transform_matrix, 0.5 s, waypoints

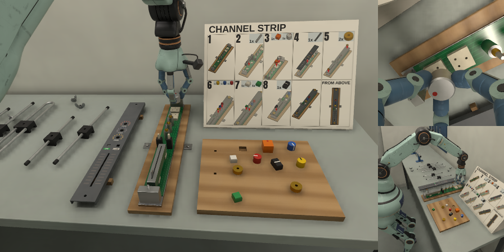R 588 82 66, 0 -1 -100, -73 68 0, 21, tips 0 -19 146, 17 11 146, -14 8 145. Base. Camera -8 -226 404, 76 34 -56, 38 -92 -5
matrix: -0.684 -0.730 -0.004 0.588 -0.730 0.684 -0.005 0.082 0.007 -0.001 -1.000 0.066; gripper: 0.021; thumb: 0.000 -0.019 0.146; index: 0.017 0.011 0.146; middle: -0.014 0.008 0.145
base: 0.000 0.000 0.000

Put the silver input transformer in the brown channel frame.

matrix: -0.684 -0.729 0.000 0.594 -0.729 0.684 -0.002 0.091 0.002 -0.001 -1.000 0.044; gripper: 0.006; thumb: 0.000 0.005 0.133; index: -0.013 -0.008 0.124; middle: 0.013 -0.007 0.126
base: -0.001 0.000 0.000
